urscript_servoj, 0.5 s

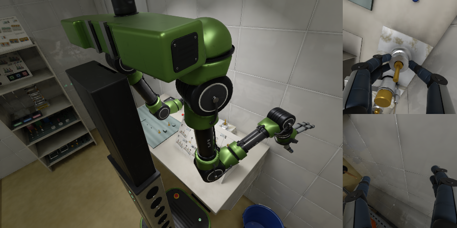R joints 24 -1 120 -6 -99 -5, 539 -436 294, 78 -37 -50, 51 -9 86, 126, tips 0 -75 146, 12 74 147, -12 74 147. L joints -4 14 78 -13 -59 -157, 602 198 104, -8 -2 -100, 96 26 -9, 33, tips 0 25 145, 12 -25 146, -12 -25 146. Torso joints 770. Base. Camera -224 -471 939, 48 63 -61, 73 -67 -12
servoj([0.4108, -0.0238, 2.0985, -0.1002, -1.7251, -0.0923]) # right
rq_move(0) # right
set_thumb([0.000, -0.075, 0.146]) # right
set_index([0.012, 0.074, 0.147]) # right
set_middle([-0.012, 0.074, 0.147]) # right
servoj([-0.0771, 0.2462, 1.3651, -0.2279, -1.0365, -2.7392]) # left
rq_move(188) # left
set_thumb([0.000, 0.025, 0.145]) # left
set_index([0.012, -0.025, 0.146]) # left
set_middle([-0.012, -0.025, 0.146]) # left
set_torso([0.770])
set_base([0.000, 0.000, 0.0000])

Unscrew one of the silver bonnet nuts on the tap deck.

servoj([0.4114, -0.0245, 2.0995, -0.0998, -1.7250, -0.0927]) # right
servoj([-0.1133, 0.2793, 1.3215, -0.4688, -1.1926, -2.2378]) # left
rq_move(218) # left
set_thumb([0.000, 0.009, 0.140]) # left
set_index([0.012, -0.013, 0.143]) # left
set_middle([-0.012, -0.014, 0.144]) # left
set_base([0.000, 0.000, -0.0002])
